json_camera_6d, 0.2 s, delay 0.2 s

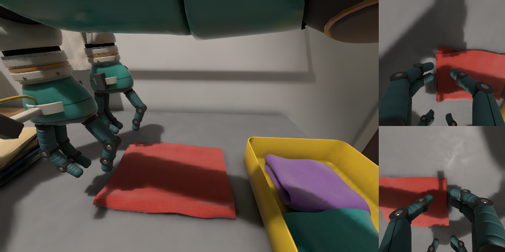R -167 66 274, 9 87 49, -99 4 11, 30, tips 0 -24 145, 12 23 146, -12 23 147. L -158 -2 395, 8 87 49, 99 -3 -11, 30, tips 0 24 146, 12 -23 146, -12 -23 146. Base. Head 4 30. Camera 1060, 0 -87 -50
{"right": {"position": [-0.167, 0.066, 0.274], "rotation": [-0.070, 0.498, -0.864, -0.993, 0.044, 0.106], "gripper": 0.030, "thumb": [0.000, -0.024, 0.145], "index": [0.012, 0.023, 0.146], "middle": [-0.012, 0.023, 0.147]}, "left": {"position": [-0.158, -0.002, 0.395], "rotation": [0.076, -0.494, 0.866, 0.994, -0.032, -0.105], "gripper": 0.030, "thumb": [0.000, 0.024, 0.146], "index": [0.012, -0.023, 0.146], "middle": [-0.012, -0.023, 0.146]}, "base": [0.000, 0.000, 0.000], "head": [0.069, 0.522]}

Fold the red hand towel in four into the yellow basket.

{"right": {"position": [-0.166, 0.077, 0.281], "rotation": [-0.069, 0.498, -0.864, -0.994, 0.044, 0.105], "gripper": 0.032, "thumb": [0.000, -0.025, 0.145], "index": [0.012, 0.024, 0.146], "middle": [-0.012, 0.024, 0.147]}, "left": {"position": [-0.157, 0.009, 0.401], "rotation": [0.072, -0.495, 0.866, 0.994, -0.037, -0.104], "gripper": 0.032, "thumb": [0.000, 0.025, 0.146], "index": [0.012, -0.024, 0.146], "middle": [-0.012, -0.024, 0.146]}, "base": [0.000, 0.000, 0.000], "head": [0.069, 0.522]}
